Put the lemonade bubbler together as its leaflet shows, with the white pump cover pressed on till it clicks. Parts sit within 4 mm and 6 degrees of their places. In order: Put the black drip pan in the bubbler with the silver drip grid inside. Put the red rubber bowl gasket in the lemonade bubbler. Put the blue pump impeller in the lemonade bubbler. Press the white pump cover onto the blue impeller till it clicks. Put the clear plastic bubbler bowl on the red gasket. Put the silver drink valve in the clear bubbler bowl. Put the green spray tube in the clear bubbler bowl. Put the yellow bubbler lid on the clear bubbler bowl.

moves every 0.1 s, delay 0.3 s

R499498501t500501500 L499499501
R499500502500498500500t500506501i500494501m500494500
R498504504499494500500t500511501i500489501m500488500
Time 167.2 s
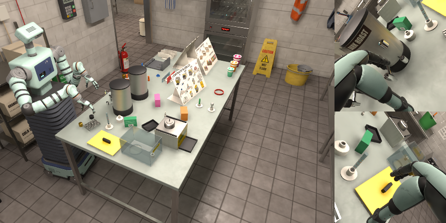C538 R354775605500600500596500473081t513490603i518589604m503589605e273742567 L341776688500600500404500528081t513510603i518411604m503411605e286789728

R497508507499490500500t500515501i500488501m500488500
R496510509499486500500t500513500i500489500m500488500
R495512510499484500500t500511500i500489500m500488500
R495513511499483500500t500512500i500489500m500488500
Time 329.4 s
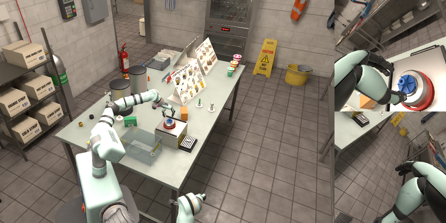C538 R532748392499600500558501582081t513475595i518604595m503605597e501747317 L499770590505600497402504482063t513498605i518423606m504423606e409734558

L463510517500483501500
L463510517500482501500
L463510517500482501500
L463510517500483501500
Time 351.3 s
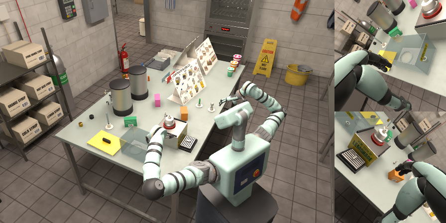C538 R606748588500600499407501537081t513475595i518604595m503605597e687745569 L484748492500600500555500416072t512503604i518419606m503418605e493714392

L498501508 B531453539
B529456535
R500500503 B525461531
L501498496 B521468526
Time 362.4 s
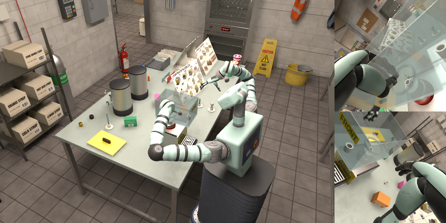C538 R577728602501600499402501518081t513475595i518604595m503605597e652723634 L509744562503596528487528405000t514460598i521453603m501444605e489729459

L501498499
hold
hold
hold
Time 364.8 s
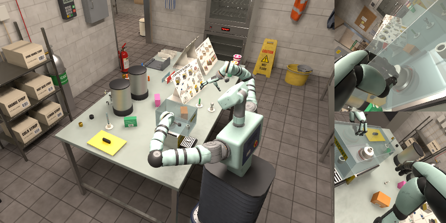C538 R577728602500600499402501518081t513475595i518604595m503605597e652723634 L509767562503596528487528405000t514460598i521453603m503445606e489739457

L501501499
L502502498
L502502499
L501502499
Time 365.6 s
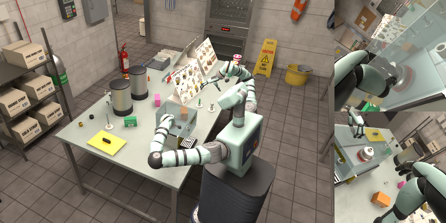C538 R577728602501600499402501518081t513475595i518604595m503605597e651723634 L509772562503596528487528405000t514460598i521453603m503445606e488742457

hold
L502498499500500500500t506479485i497513494m501499500
Lt502492496i499505498m501500500
Lt500501500i499500500m500499500
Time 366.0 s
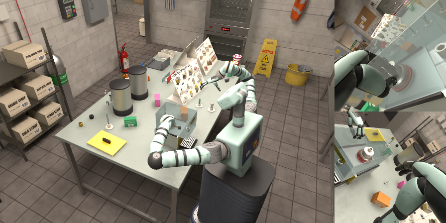C538 R577728602501600499402501518081t513475595i518604595m503605597e651723634 L509772562502596527487528405000t514460598i521453603m503445606e488742457

Lt500501500i499499500
Lt500501500i500498500m499498500
Lt500501500i500498500m499497500
Lt500510502i500492501m500494500
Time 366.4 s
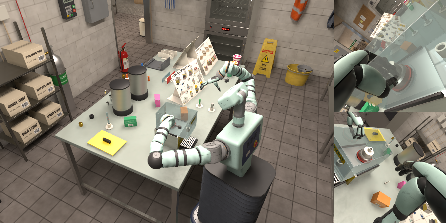C538 R577728602501600499402501518081t513475595i518604595m503605597e651723634 L510772562502596527487527405003t513463599i521451603m503443606e488742457

Lt500518504i498487501m501493499
Lt500518504i498486501m501494499
Lt499511503i497492501m501498500
Li498500501m500502500
Lm500504500
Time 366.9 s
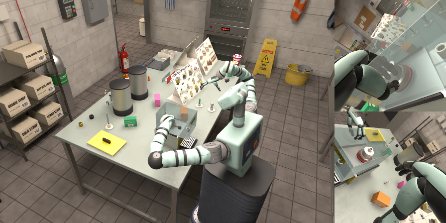C538 R577728602501600499402501518081t513475595i518604595m503605597e651723634 L510772562503596528487528405026t513477603i520439605m503436605e488742457

Lt500501500i499503500m500503500
L501499499
hold
R502500500t500503501i500498502m501496502 L501497499
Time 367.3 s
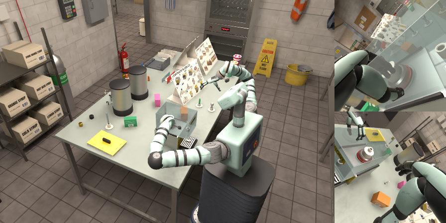C538 R577728602501600499402501518081t513475595i518604595m503605597e651723634 L510772562503596528487528405030t512482604i518439605m503439605e488742457

R504507508t500508505i500492506m501490506 L501487499
R506515518500499500500t500512507i500488508m500487508 L501474499
R510523528500498499500t500509506i500486508m500488507 L501461500
R513529535500498499500t500506503i500486506m500488504e530526497 L500452498499499500500
R514533538500498499500t500504502i500486503m500487501 L498454487498497500500
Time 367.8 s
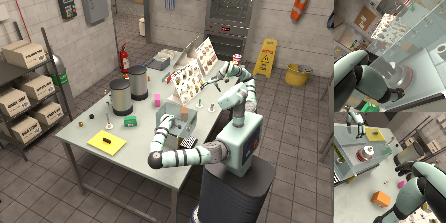C538 R578731605501600499402501517081t513479597i517600598m504599600e656727634 L510769562503596528487528405030t512482604i518439605m503439605e489740457

R514534538500498498500t500508502i500490501m500488500 L493463474497494501500
R513534538501498498500t500513502i500491500m500488500e515535497 L488477461495490500500
R512534538501498499500i500489500m500488500e508541498 L485490452493488499500
R512534538501498498500t500508501i500489500m500490500e503541498 L484497449492488499500
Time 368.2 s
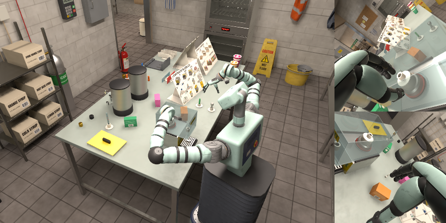C538 R583745621502600498401502514081t512487602i517582605m504583605e669739632 L509750558501597526490526404030t512482604i518439605m503439605e491729453

R512534538501497498500t500509500i500495500m500495500e502537496 L484501450492487499500
R513534539501497498500t500509500m500499500e500533495 L485502450492487499500
R513534539501498498500t501511501i500494500m500497500e497531495 L485503449492487499500
R513534538501498498500t500501500i500497500m500498500e494528496 L485503451492488498500
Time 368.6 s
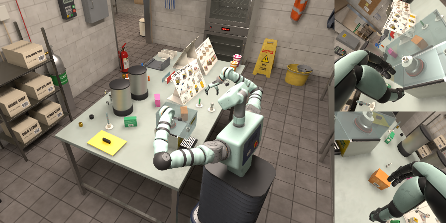C538 R589760638503600499401504510058t512500604i517570605m504570605e672757630 L501746538498599516508516402030t512482604i518439605m503439605e501722434

R512534538501498498500t500504500 L486502455492489498500
R511535539501498499500t500512498i500493499m500496499 L489502465494491498500
R511535538501498499500t500501500i500501500m500501500 L492501475496494498500
R510537533501498498500t500499500m500501500e484521497 L496500487497497499500
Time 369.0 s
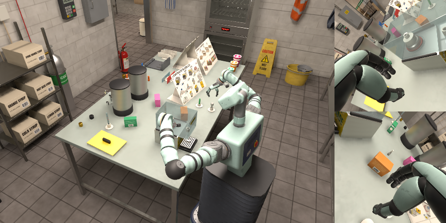C538 R595776656505600499400505506046t513508605i517566605m504568605e670769628 L495747516498600505527506404030t512482604i518439605m503439605e516717419

R508537527501498498500t500496500e483521497 L499500495
R504530517t500499500
R501522507
R500510501
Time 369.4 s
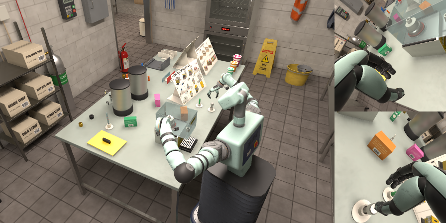C538 R600793672507600499400507503043t513511604i517567605m504567605e665778626 L491748507500600500534500406030t512482604i518439605m503439605e521715416

R500501499
hold
hold
hold
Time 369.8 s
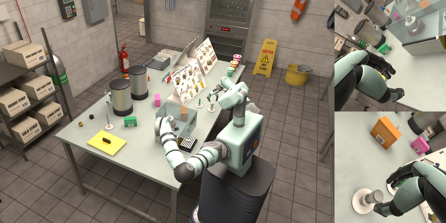C538 R601801676507600499400508502044t513511604i517567605m504568605e663782625 L491748507500600500534500406030t512482604i518439605m503439605e521716416

hold
R500498499
L500499499
R500498499
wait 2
R500506501
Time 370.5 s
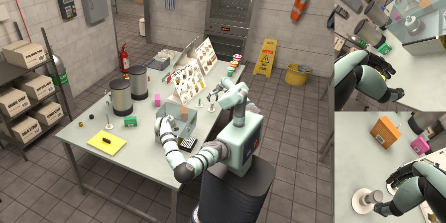C538 R601801676508600499400508503044t513511604i517567605m504568605e663781625 L491748507500600500534500406030t512482604i518439605m503439605e521716416

R499514502
R499515501
R500513500
R501512499
R501510498
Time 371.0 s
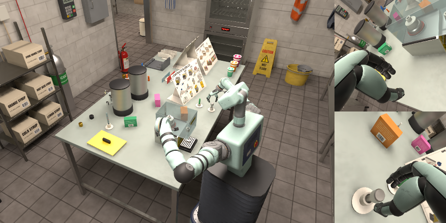C538 R600806677508600499400508503044t513511604i517567605m504568605e662784624 L491748507500600500534500406030t512482604i518439605m503439605e521716416

R501505499
hold
hold
hold
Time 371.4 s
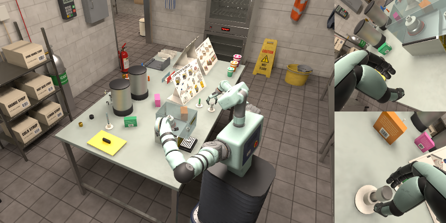C538 R600811676508600499400508503044t513511604i517567605m504568605e661786623 L491748507500600500534500406030t512482604i518439605m503439605e521716416

Rt502513500i500488500m500488500
Rt502517500i501490501m500489501
Ri501490501m500489501
Rt501509500i500490500m500490500
Rt500508499i499488498
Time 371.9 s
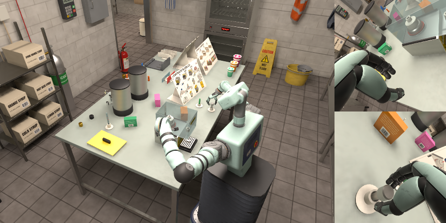C538 R600811677508600499400508503028t514520605i518560606m504560606e661786623 L491748507500600500534500406030t512482604i518439605m503439605e521716416

Rt500513498i499486497m500488497
Rt501519496i499487497m500486496
Rt501524493m501485494
Rt501526493m501485493
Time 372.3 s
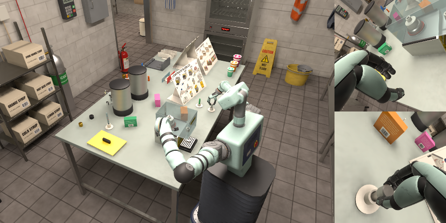C538 R600811677508600499400508503019t514522606i518555606m503552606e661786623 L491748507500600500534500406030t512482604i518439605m503439605e521716416

Rt500527492m501486492
hold
hold
hold
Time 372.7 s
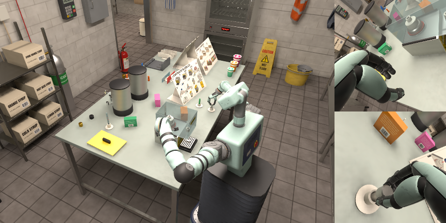C538 R600811677508600499400508502018t515522607i518554607m503550606e661786623 L491748507500600500534500406030t512482604i518439605m503439605e521716416

Re510487504
R500498499e521471509
Re522463510
R501499499500499501500e519460510
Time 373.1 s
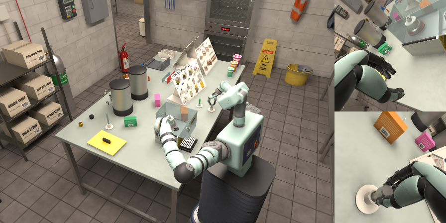C538 R600811676508600499400508502017t515522607i518555607m502549606e663784624 L491748507500600500534500406030t512482604i518439605m503439605e521716416

Re513459509
Re508460508
Re503463507
Re501465505
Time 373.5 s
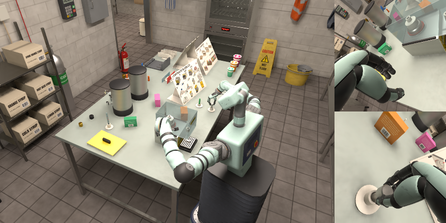C538 R600811676508600500400508501017t515522607i518555607m502549605e672767628 L491748507500600500534500406030t512482604i518439605m503439605e521716416

Re497468505
Re495472504
Re494476503
Re494479502
